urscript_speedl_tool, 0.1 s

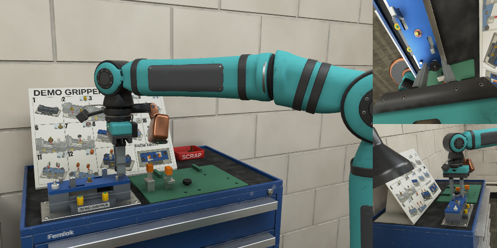R -166 250 769, 0 100 0, -35 0 94, 33. Camera 323, 0 18 98, 100 -1 0

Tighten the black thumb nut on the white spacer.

speedl(in_tool([0.000, 0.000, 0.000, 0.01, 0.00, -1.96]), a=5)
rq_move(179)
